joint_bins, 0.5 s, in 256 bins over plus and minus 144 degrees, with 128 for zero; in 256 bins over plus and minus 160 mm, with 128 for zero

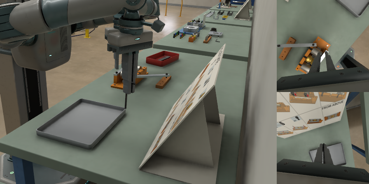R joints 111 44 -95 67 -80 105 -134, 693 -420 156, 0 0 -100, -39 -92 0, 4. L joints 102 11 -83 105 -76 96 -130, 490 -49 88, 0 0 -100, -72 -69 0, 20. Torso joints 547. Base. Camera 986 -1113 467, -33 86 -39, 93 37 5

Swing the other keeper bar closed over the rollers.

128 128 128 128 128 128 128 0 130 130 124 123 129 126 167 47 128 128 128 128
